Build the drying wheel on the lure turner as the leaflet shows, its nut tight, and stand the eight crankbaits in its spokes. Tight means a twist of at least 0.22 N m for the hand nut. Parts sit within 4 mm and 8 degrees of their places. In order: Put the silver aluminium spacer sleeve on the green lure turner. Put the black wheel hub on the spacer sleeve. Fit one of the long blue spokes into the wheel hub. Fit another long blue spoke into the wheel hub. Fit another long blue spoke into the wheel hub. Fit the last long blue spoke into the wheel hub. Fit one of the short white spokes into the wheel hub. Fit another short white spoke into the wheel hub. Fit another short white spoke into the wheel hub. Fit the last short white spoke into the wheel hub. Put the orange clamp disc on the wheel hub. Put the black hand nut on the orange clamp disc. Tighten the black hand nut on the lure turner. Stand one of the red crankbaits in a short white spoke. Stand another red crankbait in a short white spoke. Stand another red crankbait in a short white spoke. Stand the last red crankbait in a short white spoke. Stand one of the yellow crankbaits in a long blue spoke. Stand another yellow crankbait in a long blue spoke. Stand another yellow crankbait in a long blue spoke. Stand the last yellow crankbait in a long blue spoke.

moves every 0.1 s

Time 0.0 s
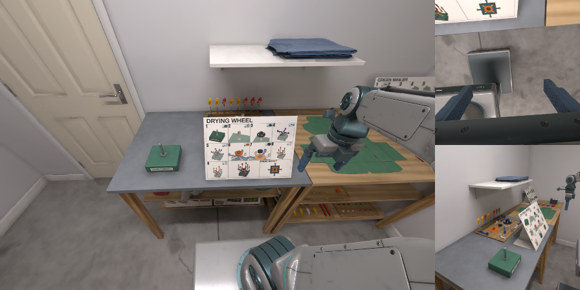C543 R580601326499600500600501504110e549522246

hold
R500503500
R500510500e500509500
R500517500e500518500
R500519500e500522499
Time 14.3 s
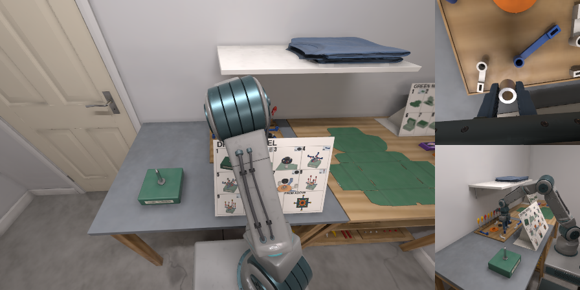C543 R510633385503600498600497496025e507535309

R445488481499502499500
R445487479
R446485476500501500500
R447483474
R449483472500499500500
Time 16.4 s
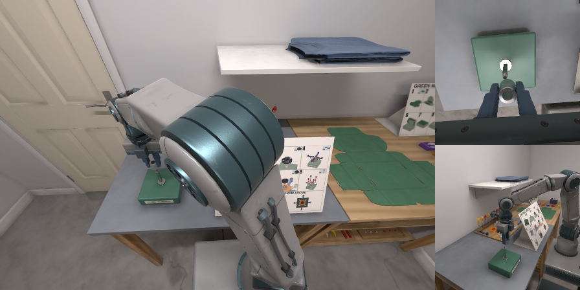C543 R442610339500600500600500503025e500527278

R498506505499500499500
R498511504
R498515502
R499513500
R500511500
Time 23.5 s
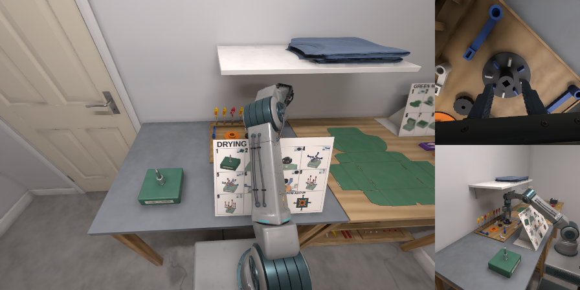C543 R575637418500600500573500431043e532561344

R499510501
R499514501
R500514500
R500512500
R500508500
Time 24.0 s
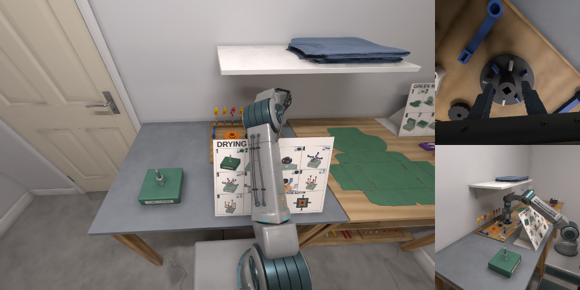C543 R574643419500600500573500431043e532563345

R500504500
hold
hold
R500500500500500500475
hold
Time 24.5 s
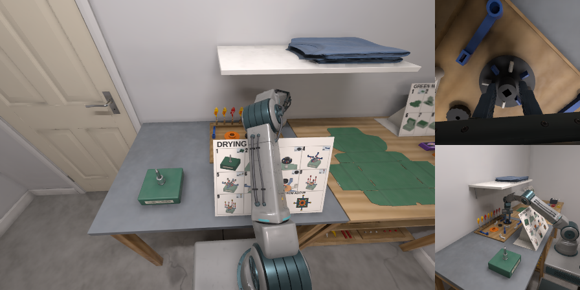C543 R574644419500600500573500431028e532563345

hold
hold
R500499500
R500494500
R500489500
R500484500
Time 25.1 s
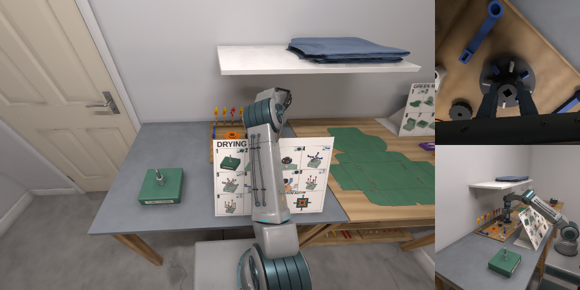C543 R574641419500600500573500431027e532563345

R500482500
R500487500
R500495500
hold
hold
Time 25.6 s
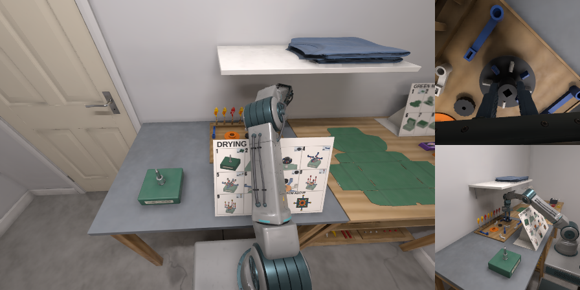C543 R574637419500600500573500431027e532561344

R497497495500503501500
R493495490501506501500
R483497483502508502500
R473500477502510503500
R462500472502512502500e470474473
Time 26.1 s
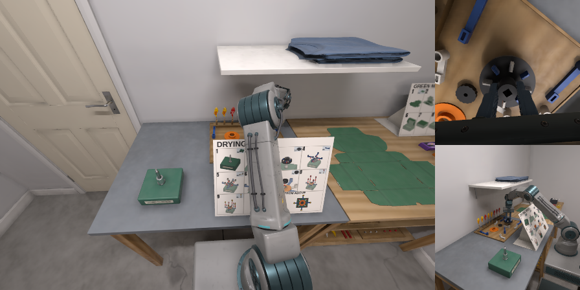C543 R565637410497600503562504422027e526554338

R453497469503511502500e466472467
R447494469503509501500
R446491470503507501500
R444489471502505500500
R444487472502503500500
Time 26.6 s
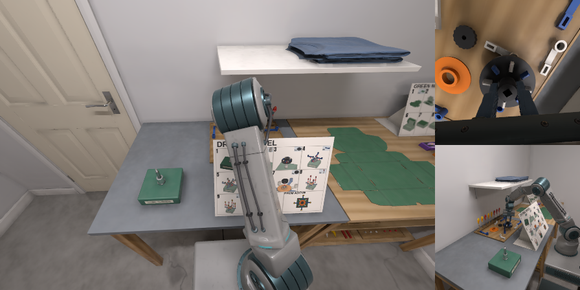C543 R536633394496600509551510414027e510539317

R444485474502501500500
R444484475501500500500
R443484475501499499500e486487462
R443483475501498498500e488490464
R444482476501496499500e492491467
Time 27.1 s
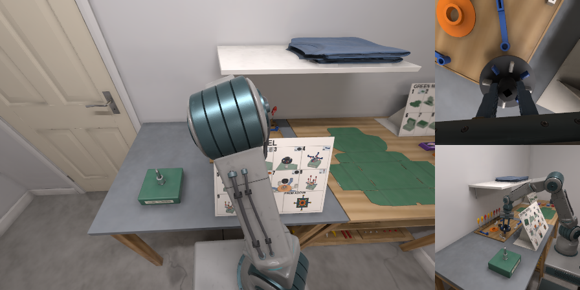C543 R506624381498599512552511416027e503530296

R444482477500495499500
R443482477500495499500
R443482476500494498500
R444482476499493498500
R443482477498492498500
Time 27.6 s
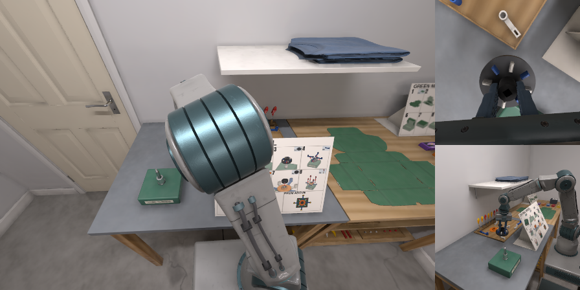C543 R475614369500599511562509422027e499528283

R443484477498490498500
R442484476498489499500
R443485475497488499500e482508493
R443487476496487499500e478511495
R445490477496486499500
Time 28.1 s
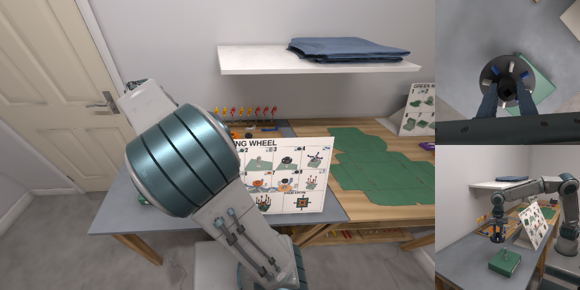C543 R444606356501600506578503437027e490531279

R449494478496486500500
R458500481496487501500
R467505485496489501500
R480509491497493501500
R491510496
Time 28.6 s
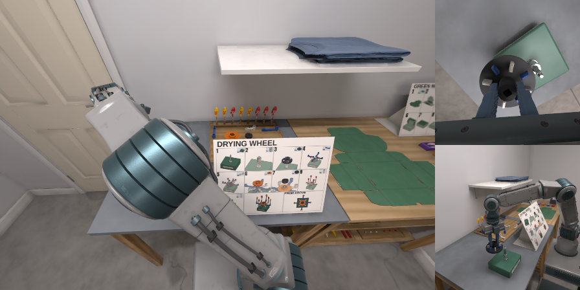C543 R427608348500600500588500453027e481537280

R498506499500499500500
R500502499500499500500
hold
hold
R509499496
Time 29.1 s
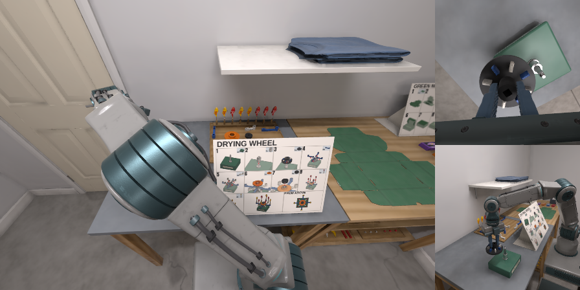C543 R426609348500600500589500454027e481537281

R517499492
R525499488499500500500
R527500487
R524500489
R519500490
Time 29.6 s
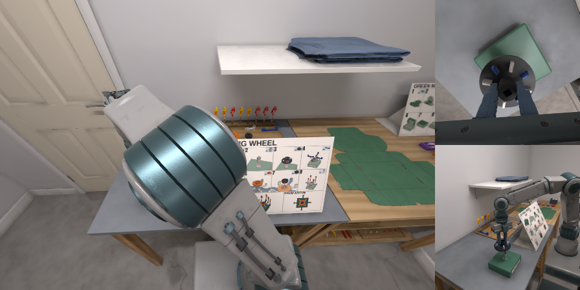C543 R439610342500600499589500454027e491530276

R512502494
R507503497
R502503499
R501504499
R500505500e495502498
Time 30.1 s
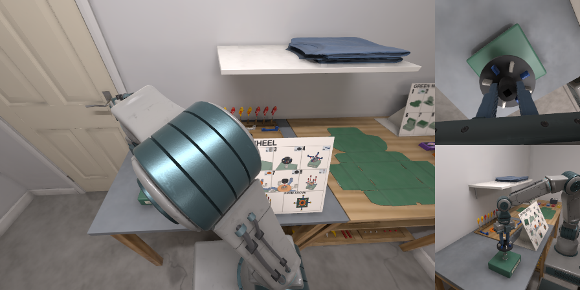C543 R441612340500600499589499454027e494529275

R500506500
R500506500
R501506500
R500505500
R500504500
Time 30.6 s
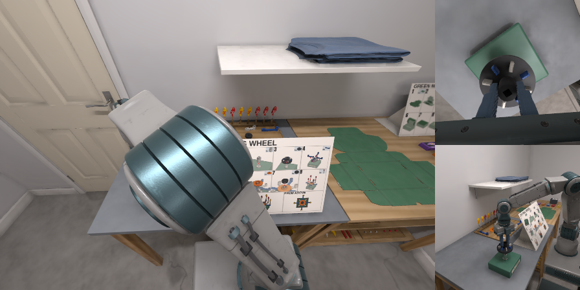C543 R441615340500600499589500454027e492530275

R500504500
R501504500
R500505500
R500505500
R500503500
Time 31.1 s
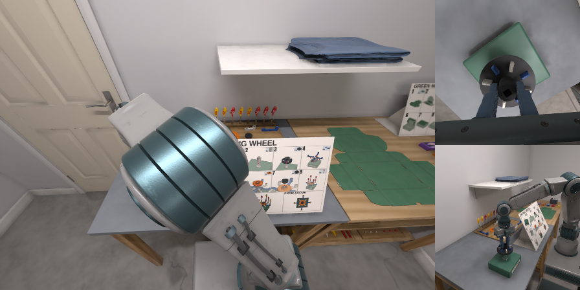C543 R441618340500600499589499454027e491530275

hold
hold
R501504500
R501508500
R500511500
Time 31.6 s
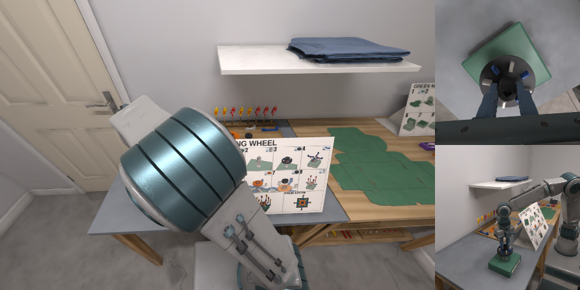C543 R441620340500600499589500454027e491530275

R500512500
R500511500
R500509499
R501505499
hold
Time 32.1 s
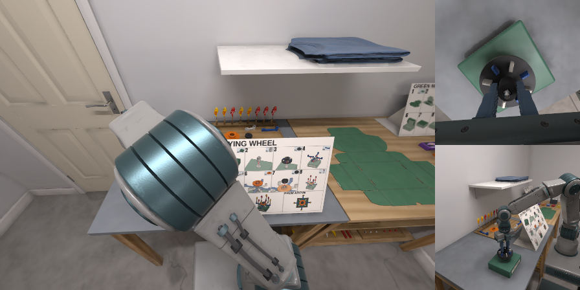C543 R441624340500600499589500454027e489531276

hold
R500502500499500499515
R500502500499500499509
R501501500500500500500
hold
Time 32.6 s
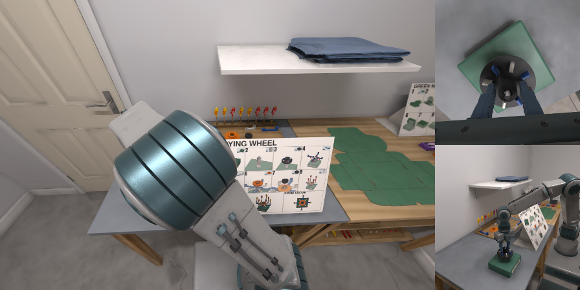C543 R441624340500600499589499454037e489532276

R501497500
R500490500
R500482500
R501477500
R505480505500502500500
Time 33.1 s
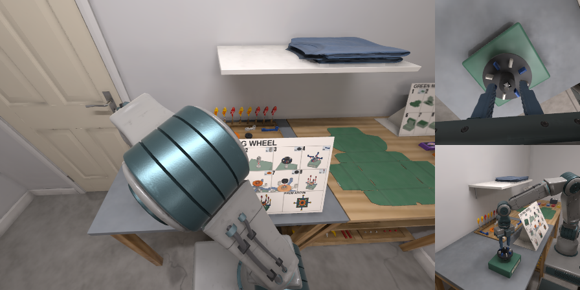C543 R441618341500600499589499454036e491530275

R513487512500505500500
R523495520500508500500
R533502528499510499500
R543506532499512499500e501501512
R549509534500513500500
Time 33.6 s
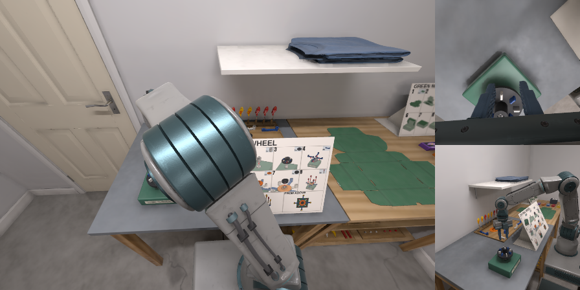C543 R456616352501600498581498441036e494529279

R553511532500514500489
R555511531500514499500
R555511529501514499500
R556511526501514500500
R558510525500513500500e503504519
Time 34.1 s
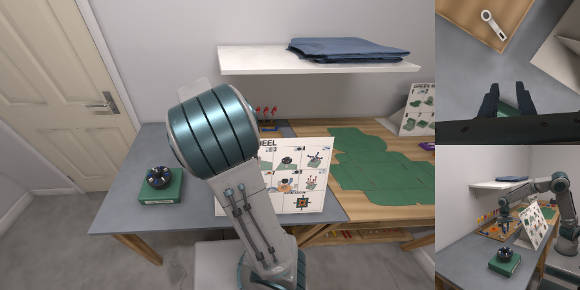C543 R488622369500600498560499420025e497530289

R559510524500513499500
R558510521500513499500
R560509519501513500500
R561509518501513500500
R561509516501513500500
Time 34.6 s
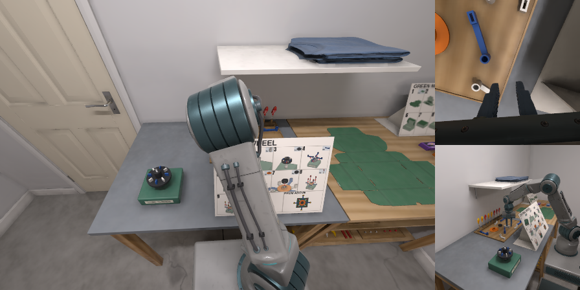C543 R517627379500600498542498409025e501533301

R560508515501513500500e509510527
R561508513500513499500
R562509511500513499500
R562509510501512500500
R560509508501512500500
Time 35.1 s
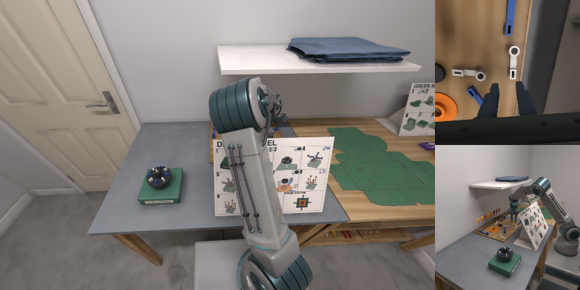C543 R550632385500600499518499402025e509538316

R556510506501511500500
R549511504501510500500
R539513502501508500500e514513520
R526513501500505499500
R514512500500503499500
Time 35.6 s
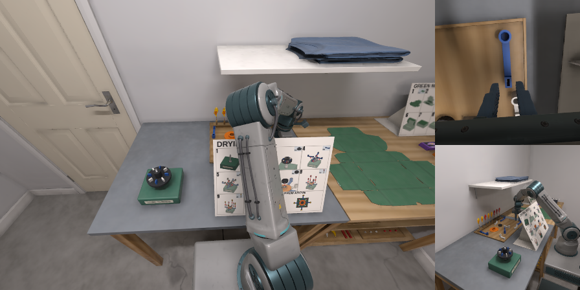C543 R574639387500600499502499400025e518545328

R507509500
hold
R500501500
hold
hold
R499506499
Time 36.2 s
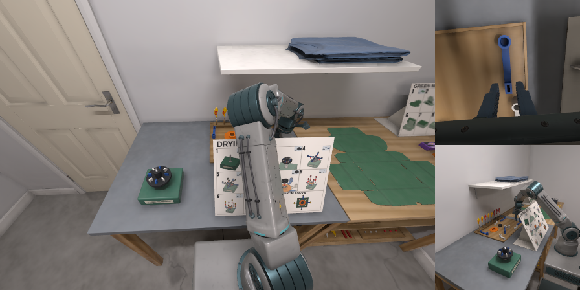C543 R575641387500600500501500400025e519546329

R499513498
R499518499500501500500
R500519499
R500515500
R500510500
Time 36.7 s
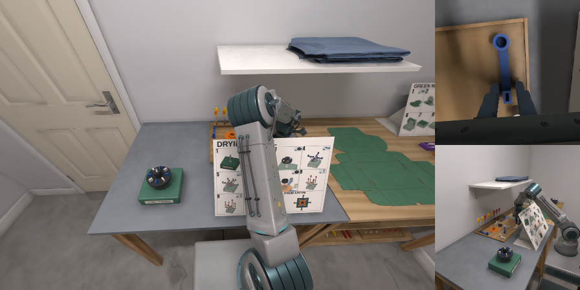C543 R575648386500600500500500400025e520549332

R500505500
hold
hold
R500500500500500500482
hold
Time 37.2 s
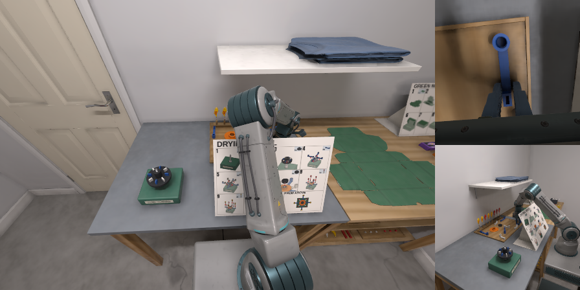C543 R575650386500600500500500400013e520549333

hold
hold
R500499500
R500494500
R500489500
R500484499
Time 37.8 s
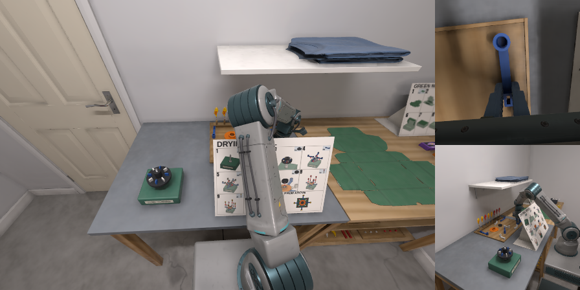C543 R575647386500600500500500400013e520548332

R500483500
R500488500
hold
hold
hold
R496495500
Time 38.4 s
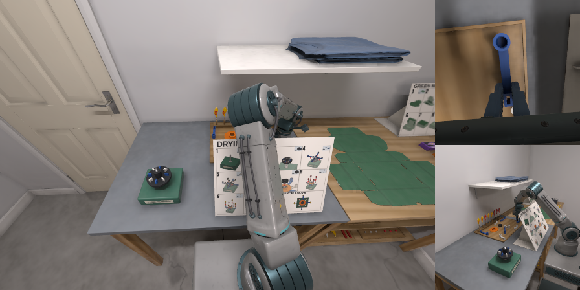C543 R575643386500600500500500400013e519546330

R489490500
R476488500
R464489500499501500500
R452490499e473493483
R443491497499501500500e469493479
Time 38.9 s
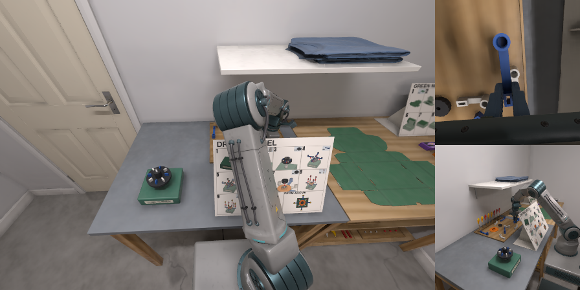C543 R556637386500600499499499400013e511543323

R439491494e470492475
R439492492499501500500
R439493491499501500500
R439492489
R440491486
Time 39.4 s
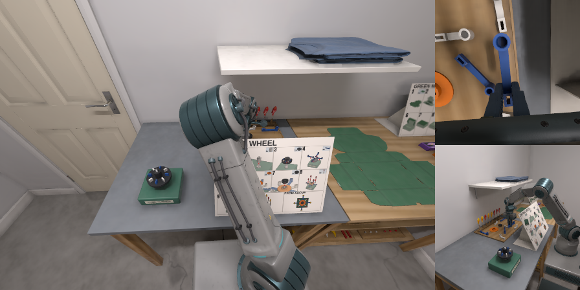C543 R524633381501600498498498400013e497539309

R440491484
R441491483e481497471
R442490480
R443489477
R444488475500500500500
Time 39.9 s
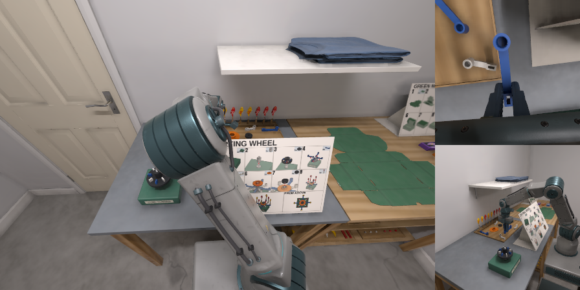C543 R492627371501600498498498400013e488536293

R445488473500499500500
R447488470
R450487467500499500500
R452487465501499501500e497497469
R456489464501498501500
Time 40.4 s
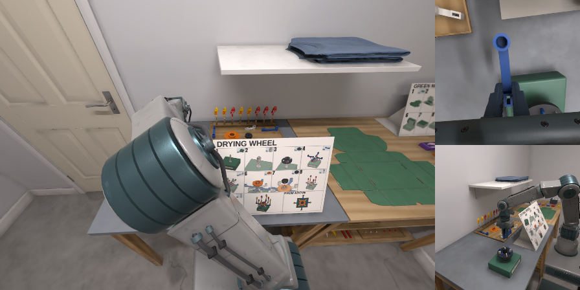C543 R465621354501600499500499400013e485534276

R463491465
R472496470500498501500
R480501475
R488506484
R494509492
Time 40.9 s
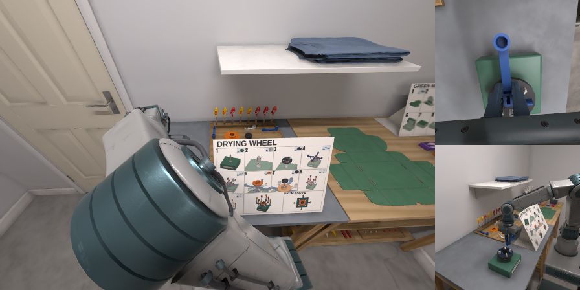C543 R453621341501600500502500400013e486532266

R498507497
hold
R500500500501499500500
R500500500
R500499500500500500500
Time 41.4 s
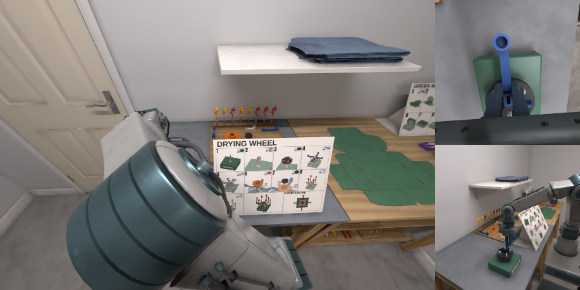C543 R452622341501600500503500400013e486533265

R501499500
hold
R500503500
R500505500499500501500
R500505500
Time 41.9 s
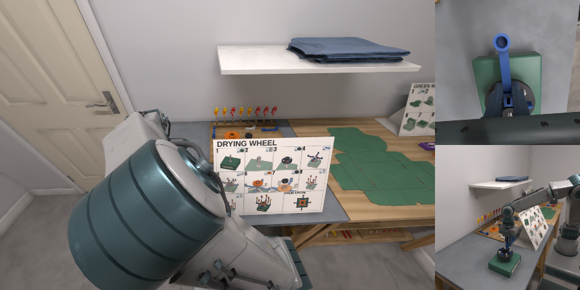C543 R452623341500600499502499400013e485533266

R500504500
R500504500
R500505500
R501506500
R501506500
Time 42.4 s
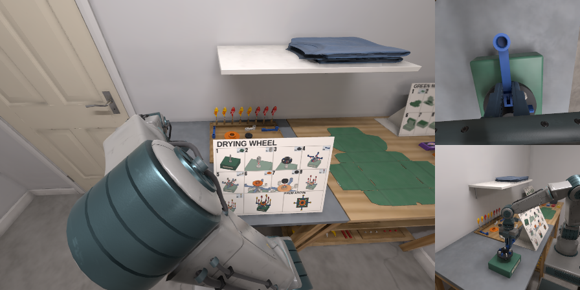C543 R452626341500600499502499400013e484533266

R500507500
R500507500
hold
hold
hold
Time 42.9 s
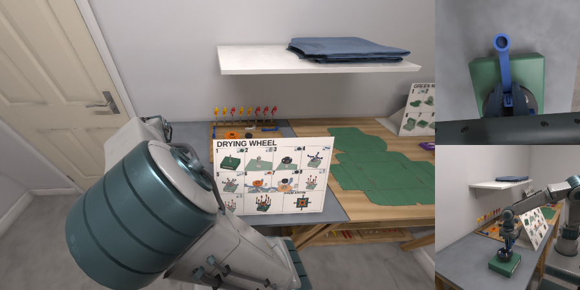C543 R452628341500600499502499400013e483534267

R500500499500500500514
R500500499500500500507
R500500500
hold
R500496500
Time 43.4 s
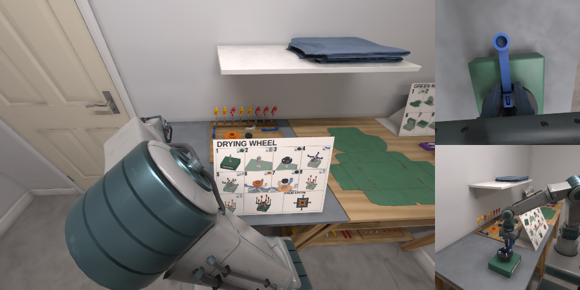C543 R452628340500600499502499400020e483534267

R500489500
R500481500
R501475500
R501475502499497499500
R501481505499493500500
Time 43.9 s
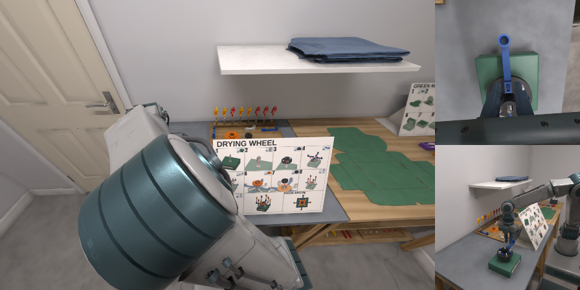C543 R452617341500600499506499400020e488531266

R502490508500487500500e502499505
R504497511500481500500
R505502514500477500500
R507506517500473500500
R509508517500471500500
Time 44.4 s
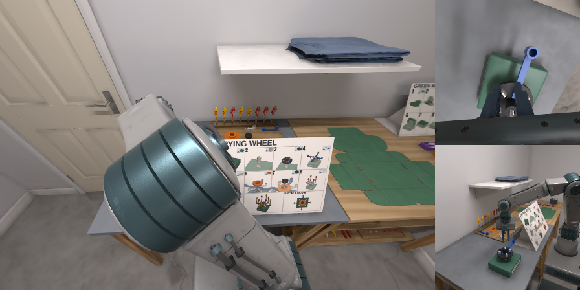C543 R455617348500600498545499411020e489531272

R510510517501471500500
R512511517501471500500
R513512516500470500500
R514512516500470500500
R515513517500470500500
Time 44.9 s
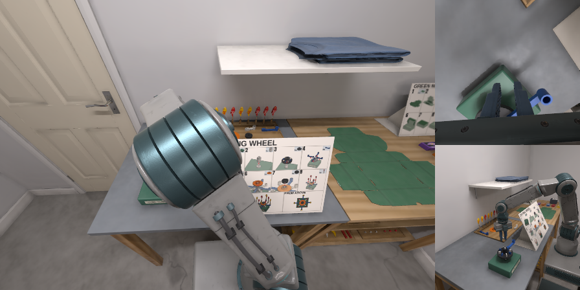C543 R462623357500600499585499448020e491531281

R516513517500470499500e500503515
R517513517501471499500e500503514
R518513516501471500506e503502515
R519512516500470500500
R520511517500470499500
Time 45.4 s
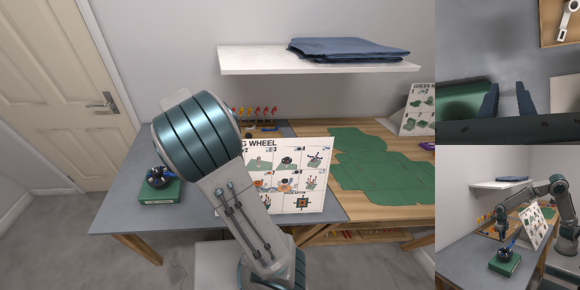C543 R471631366501600500600499501026e492533289

R521511517500470499500
R523511516500471500500
R523510517500471500500
R524509517501470499500
R525509517501470499500
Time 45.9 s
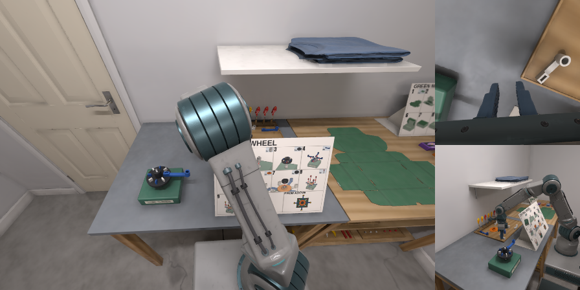C543 R482636374501600501587498549026e497534299

R526508516500470499500
R527507517500470499500
R528506517500471499500e510503516
R529505517500471499500e511504515
R529504517499470500500e514503516
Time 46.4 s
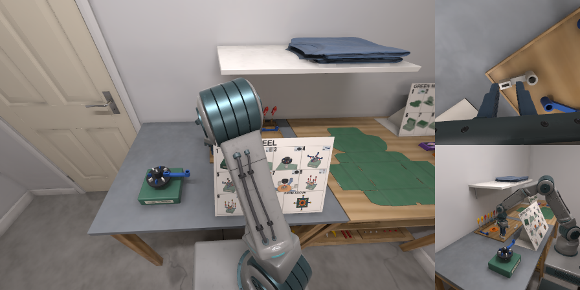C543 R498640384502600501543498590026e504535308

R531503517499470500500
R533501517500470499500
R533500518500470499500
R534499518500471500500
R535498518499471500500
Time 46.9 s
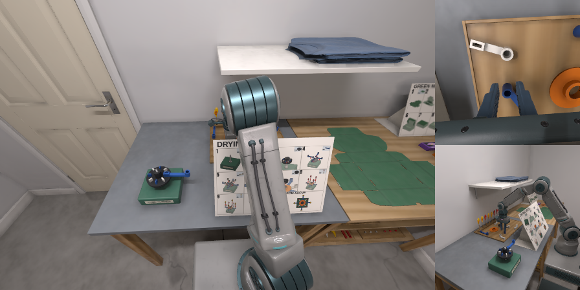C543 R514640392501600501494499600026e514537316

R535497517499472500500
R533496517500473500500
R529497515500477500500
R525499512500482500500
R518503509499487500500e508506509
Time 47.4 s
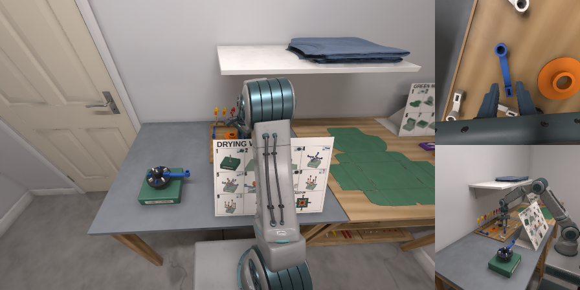C543 R531639400500600500451500587026e524539323

R511506506500492500500e503506507
R505506503500496500500
R502503501500498500500
R501500500
hold
hold
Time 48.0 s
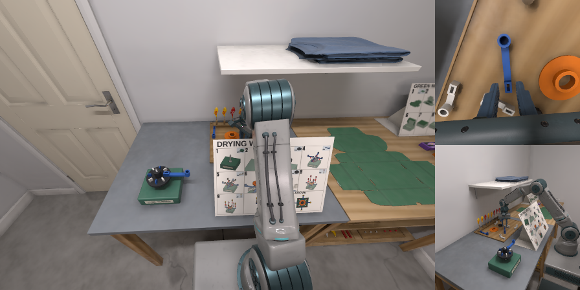C543 R534641402500600500444500583026e526541325

R499506500
R498513500
R499518500
R500518500
R500515500
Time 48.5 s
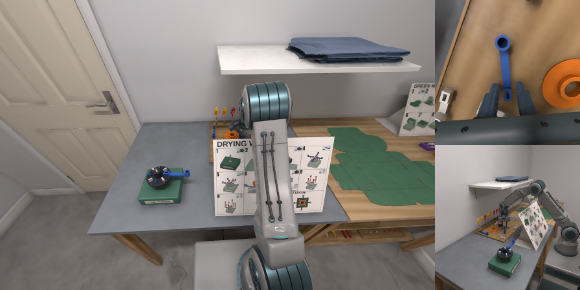C543 R534647402500600500444500583026e525543327

R500510500
R500505500
hold
hold
R500500500500500500481
